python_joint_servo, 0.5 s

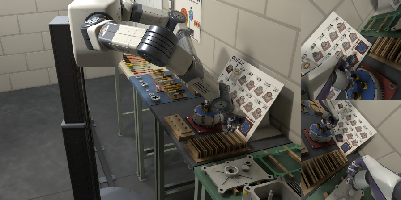R joints 104 51 -145 90 -38 13 130, 567 -296 1022, 0 0 -100, 71 70 0, 10, tips 15 34 124, 23 59 125, 6 59 126, -10 40 66, -21 39 59. L joints 73 18 -108 92 32 -67 93, 553 7 977, 0 3 -100, -100 5 0, 0, tips 13 -36 124, 20 -57 125, 7 -44 67, -10 -40 59, -21 -40 54. Torso joints 898. Base. Camera 290 -1412 1746, -2 89 -46, 100 1 -2
right.servo_j([1.809, 0.890, -2.530, 1.576, -0.672, 0.229, 2.261])
right.gripper.move(0.010)
right.move_thumb(0.015, 0.034, 0.124)
right.move_index(0.023, 0.059, 0.125)
right.move_middle(0.006, 0.059, 0.126)
right.move_ring(-0.010, 0.040, 0.066)
right.move_little(-0.021, 0.039, 0.059)
left.servo_j([1.272, 0.310, -1.881, 1.611, 0.552, -1.165, 1.618])
left.gripper.move(0.000)
left.move_thumb(0.013, -0.036, 0.124)
left.move_index(0.020, -0.057, 0.125)
left.move_middle(0.007, -0.044, 0.067)
left.move_ring(-0.010, -0.040, 0.059)
left.move_little(-0.021, -0.040, 0.054)
torso.move(0.898)
base.move(0.000, 0.000, 0.000)

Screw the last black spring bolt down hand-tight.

right.servo_j([1.803, 0.890, -2.527, 1.574, -0.672, 0.227, 2.258])
right.move_thumb(0.016, 0.035, 0.124)
left.servo_j([1.338, 0.390, -1.956, 1.617, 0.623, -0.795, 1.247])
left.move_thumb(0.015, -0.038, 0.123)
left.move_index(0.020, -0.055, 0.125)
left.move_middle(0.007, -0.044, 0.066)
left.move_ring(-0.010, -0.041, 0.058)
left.move_little(-0.021, -0.040, 0.053)
torso.move(0.900)
